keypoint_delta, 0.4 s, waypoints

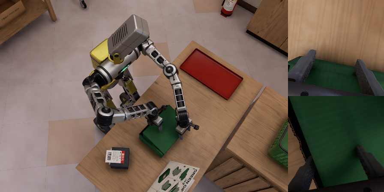R 151 1534 545, 21 96 -19, 71 -29 -64, 72. L 345 1572 512, 23 95 -21, -67 0 -74, 70. Base. Camera 2448, 4 90 44, 100 -5 0

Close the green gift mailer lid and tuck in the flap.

R494505506475508521521492479 L499501501502499498502499498 B500500500
